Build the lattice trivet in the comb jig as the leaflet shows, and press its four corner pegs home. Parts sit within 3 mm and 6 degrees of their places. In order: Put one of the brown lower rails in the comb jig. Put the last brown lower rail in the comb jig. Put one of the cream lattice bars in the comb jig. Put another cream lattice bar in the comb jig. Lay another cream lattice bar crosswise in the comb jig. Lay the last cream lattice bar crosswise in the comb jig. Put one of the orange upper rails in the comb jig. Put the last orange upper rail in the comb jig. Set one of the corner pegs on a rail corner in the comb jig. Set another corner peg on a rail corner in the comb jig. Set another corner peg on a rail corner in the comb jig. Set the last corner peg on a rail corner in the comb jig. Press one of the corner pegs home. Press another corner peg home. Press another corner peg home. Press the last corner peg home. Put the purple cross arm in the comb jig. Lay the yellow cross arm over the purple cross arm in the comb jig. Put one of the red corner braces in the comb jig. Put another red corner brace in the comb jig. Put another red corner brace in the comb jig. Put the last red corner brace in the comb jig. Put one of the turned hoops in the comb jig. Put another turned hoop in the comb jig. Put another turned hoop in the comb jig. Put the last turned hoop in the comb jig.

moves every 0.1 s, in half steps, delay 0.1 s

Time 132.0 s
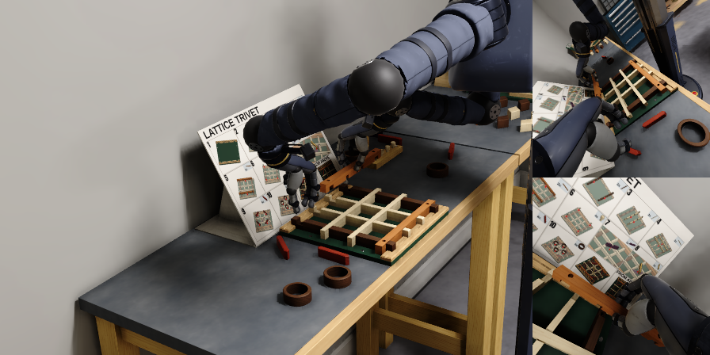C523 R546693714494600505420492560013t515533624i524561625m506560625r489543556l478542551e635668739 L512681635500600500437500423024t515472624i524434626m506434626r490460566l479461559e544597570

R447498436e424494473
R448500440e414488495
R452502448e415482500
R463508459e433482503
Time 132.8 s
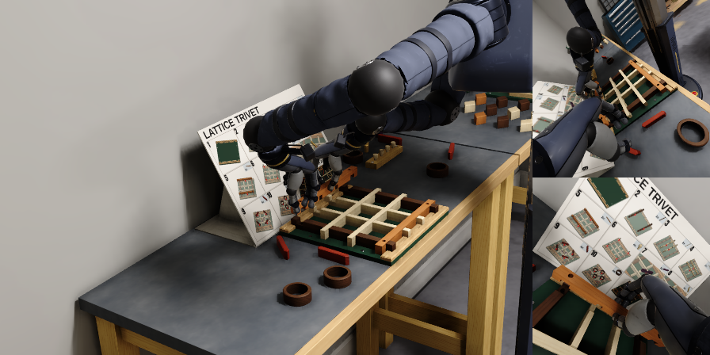C523 R529696693494600505420492560012t515533624i524561625m506560625r489543556l478542551e608663733 L512681635500600500437500423024t515472624i524434626m506434626r490460566l479461559e544597570

R501512502e492498512
R500506500e491498512
Re489496511
R500502500
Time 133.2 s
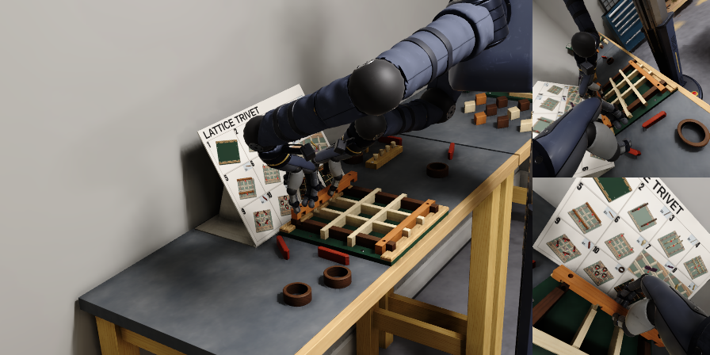C523 R529699693493600505420492560012t515533624i524561625m506560625r489543556l478542551e605663736 L512681635500600500437500423024t515472624i524434626m506434626r490460566l479461559e544597570

hold
hold
R500498500
hold
R500500500e495498505
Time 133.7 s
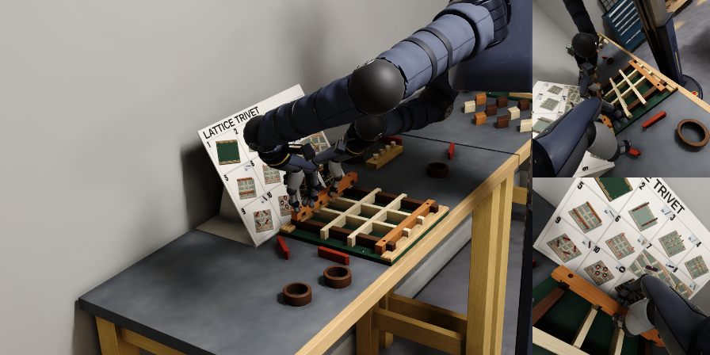C523 R529700693493600505420492560012t515533624i524561625m506560625r489543556l478542551e605662737 L512681635500600500437500423024t515472624i524434626m506434626r490460566l479461559e544597570

R500504500e489496509
R500508500499498498500e489494511
R500508500e489494509
R502508501499500498500e492496508
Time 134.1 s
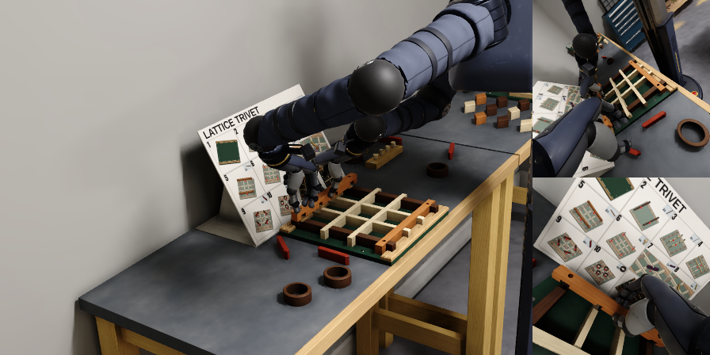C523 R529701693494600504420493559012t515533624i524561625m506560625r489543556l478542551e603662739 L512681635500600500437500423024t515472624i524434626m506434626r490460566l479461559e544597570

R502510501499500498500
R500508500
R500506500499498498500
R500504500
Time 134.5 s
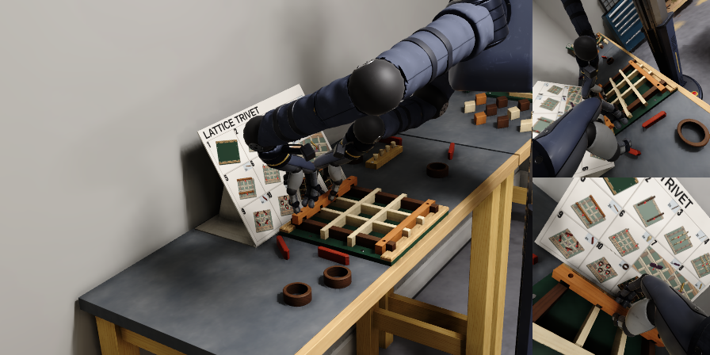C523 R529703693496600503420495559012t515533624i524561625m506560625r489543556l478542551e602661739 L512681635500600500437500423024t515472624i524434626m506434626r490460566l479461559e544597570

R502504501
R502502501
hold
hold
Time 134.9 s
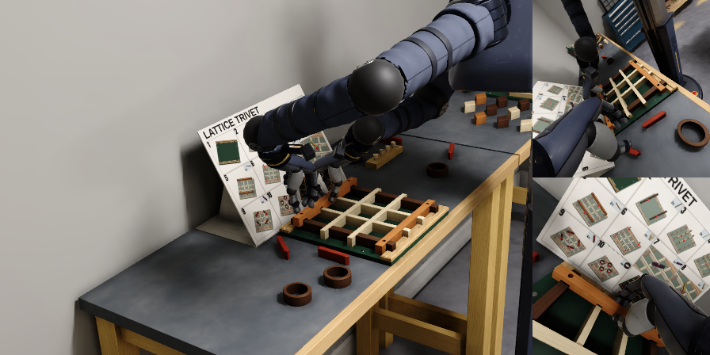C523 R529703693497600503419496559012t515533624i524561625m506560625r489543556l478542551e602661740 L512681635500600500437500423024t515472624i524434626m506434626r490460566l479461559e544597570

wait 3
R500500500
hold
R499502502
R499504502
R500506500
R500506500
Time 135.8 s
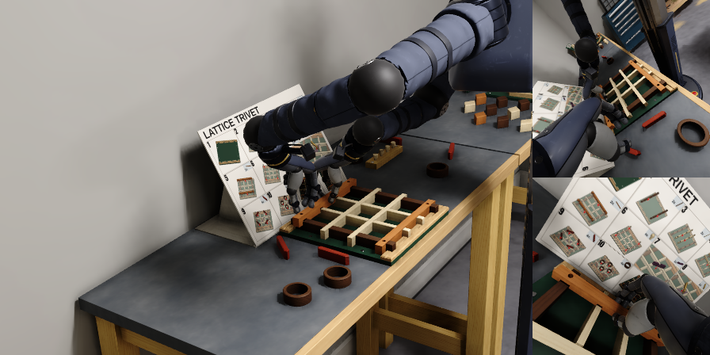C523 R529704693497600503419496559012t515533624i524561625m506560625r489543556l478542551e602661740 L512681635500600500437500423024t515472624i524434626m506434626r490460566l479461559e544597570

R500504500
R500504500
R500504500
R502504501
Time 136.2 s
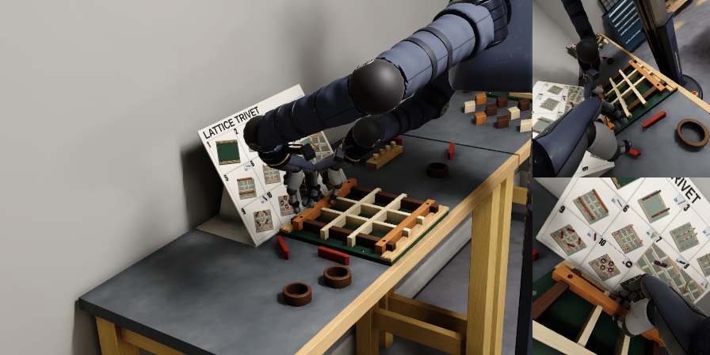C523 R529705693497600503419496559012t515533624i524561625m506560625r489543556l478542551e602661739 L512681635500600500437500423024t515472624i524434626m506434626r490460566l479461559e544597570

R502506501
R500506500
R500506500
R500504500
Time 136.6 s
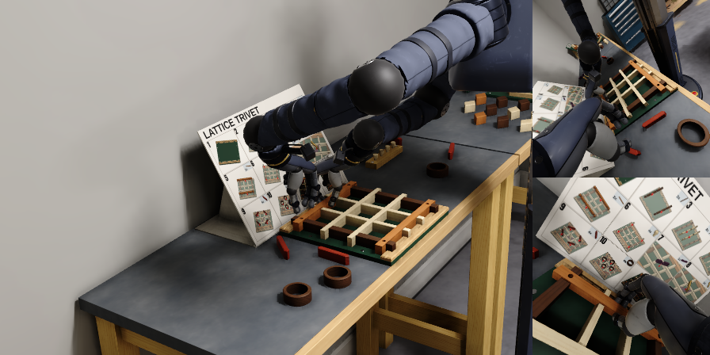C523 R529707693497600503419496559012t515533624i524561625m506560625r489543556l478542551e603661739 L512681635500600500437500423024t515472624i524434626m506434626r490460566l479461559e544597570

hold
R500500500
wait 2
Rt501510497i499495498m500495498
Rt500499500i500499500m500499500
Rt500498500i500502500m500502500
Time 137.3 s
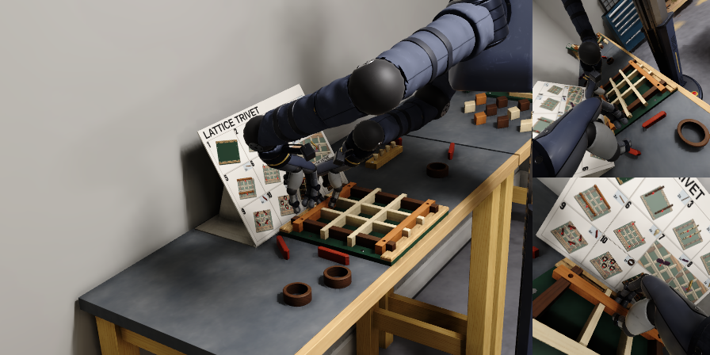C523 R529707693497600503419496559013t515533624i523561625m506560625r489543556l478542551e603661739 L512681635500600500437500423024t515472624i524434626m506434626r490460566l479461559e544597570

Rt500498500i500503500m500503500
Rt500499500i500503500
hold
R500498500m500501500
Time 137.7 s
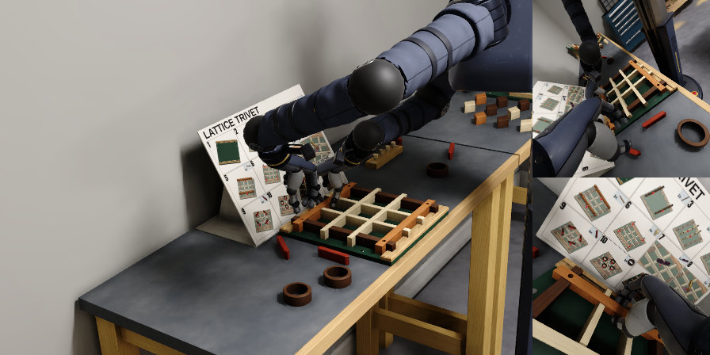C523 R529707692497600503419496559019t515530624i524564625m506563625r489543556l478542551e603661739 L512681635500600500437500423024t515472624i524434626m506434626r490460566l479461559e544597570

R499492502t500499500m500502500r500499502l500499502
R500480500i500501500r500499504
R502470501t500499500l501498505
R502462501r500499506
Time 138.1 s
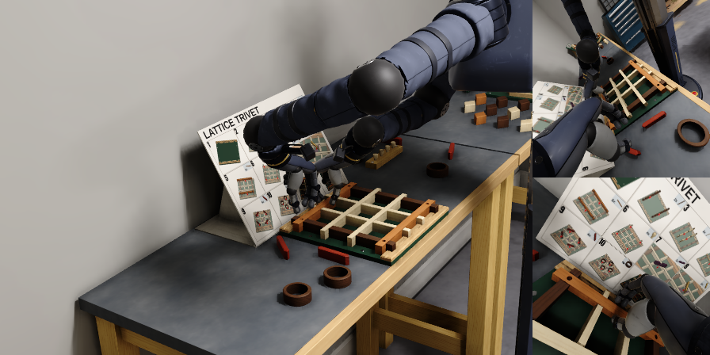C523 R529704692497600503419496559021t515529624i524565625m507565625r490541558l478541553e603661739 L512681635500600500437500423024t515472624i524434626m506434626r490460566l479461559e544597570

R502460501l500500503
R503462505t500499500r500499505l500500503
R507466514r500500502l500500502e495498519
R516474531501496498500r500500502
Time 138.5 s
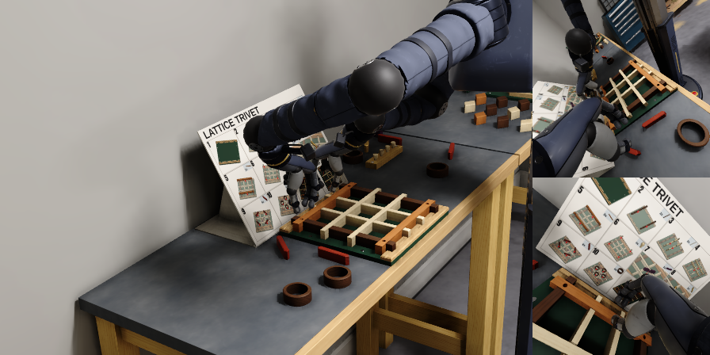C523 R529696693496600503419496559022t514528624i524565625m507565625r490540564l478540558e602661740 L512681635500600500437500423024t515472624i524434626m506434626r490460566l479461559e544597570

R527484547501494498500l500500501
R533494561498492499500
R537500570498490499500l500499501
R540502573501490498500e546492581
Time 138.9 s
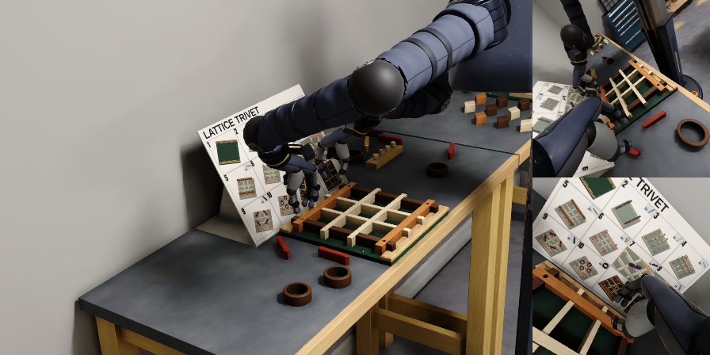C523 R535693705497600502416496554022t514528624i524565625m507565625r490540566l478540559e606662751 L512681635500600500437500423024t515472624i524434626m506434626r490460566l479461559e544597570

R540502573501490498500l501499501e546486583
R538502573499490498500
R538502575498490499500
R540502575500488500500
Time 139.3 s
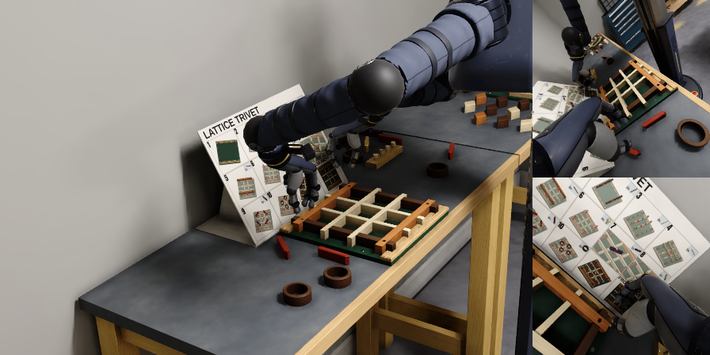C523 R543693719498600501412497548022t514528624i524565625m507565625r490540566l479539560e617659768 L512681635500600500437500423024t515472624i524434626m506434626r490460566l479461559e544597570

R542504576501488498500e555460579
R540504573499490498500e554452577
R540502573498490499500e557446573
R540502573500490500500e558440570
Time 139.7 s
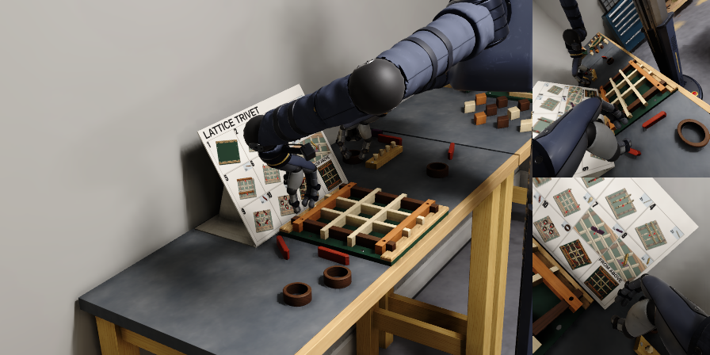C523 R553694738498600501408498540022t514528624i524565625m507565625r490540566l479539560e629651786 L512681635500600500437500423024t515472624i524434626m506434626r490460566l479461559e544597570

R540502573501490498500
R542502574499490498500
R542502576498490499500
R540504573500490500500
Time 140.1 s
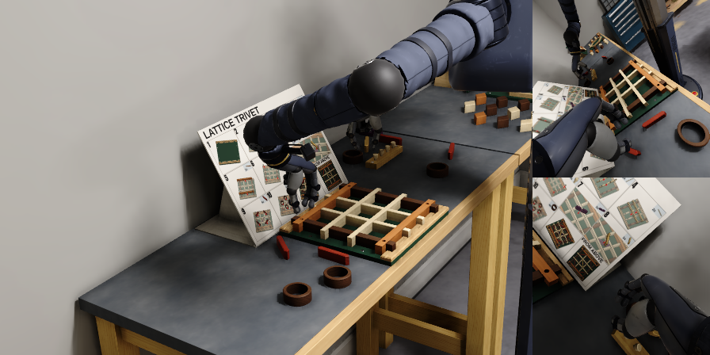C523 R562694754499600500405499532022t514528624i524565625m507565625r490540566l479539560e642636801 L512681635500600500437500423024t515472624i524434626m506434626r490460566l479461559e544597570

R537504568500490500500
R530510552499492498500
R516518531
R506524516
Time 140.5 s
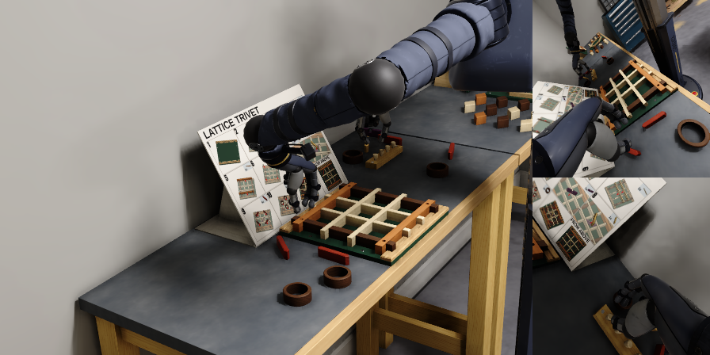C523 R569696767500600500403500526022t514528624i524565625m507565625r490540566l479539560e651619810 L512681635500600500437500423024t515472624i524434626m506434626r490460566l479461559e544597570

R503524505
R502520501
R501512498
R500506500
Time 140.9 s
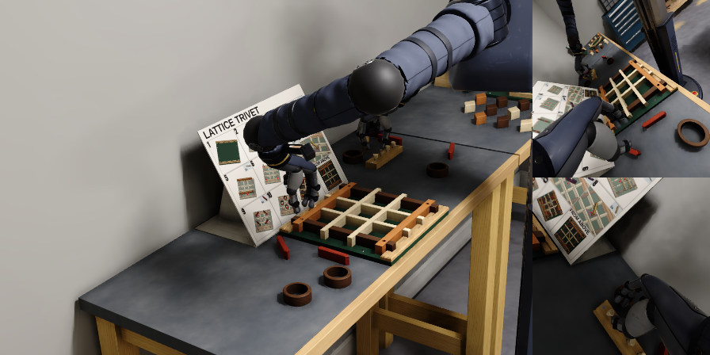C523 R570701769500600499403500526022t514528624i524565625m507565625r490540566l479539560e652620809 L512681635500600500437500423024t515472624i524434626m506434626r490460566l479461559e544597570

R500504500
hold
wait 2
R500502500
R500504500
